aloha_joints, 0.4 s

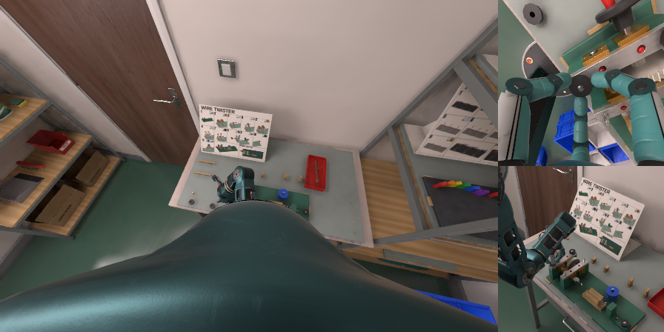R joints -8 1 101 41 -107 88, 355 111 123, 1 1 -100, 36 -93 0, 29, tips 0 -22 151, 21 12 150, -19 11 150. Torso joints 841. Base. Camera 96 4 919, 50 3 -87, 7 -100 0
[-0.144, 0.009, 1.768, 0.719, -1.861, 1.531, 0.20, 0.000, -0.022, 0.151, 0.021, 0.012, 0.150, -0.019, 0.011, 0.150, 0.841, 0.000, 0.000, 0.000]

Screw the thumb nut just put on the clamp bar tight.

[-0.159, 0.050, 1.720, 0.705, -1.966, 1.410, 0.23, 0.000, -0.025, 0.152, 0.022, 0.013, 0.152, -0.022, 0.013, 0.152, 0.841, 0.000, 0.000, 0.000]
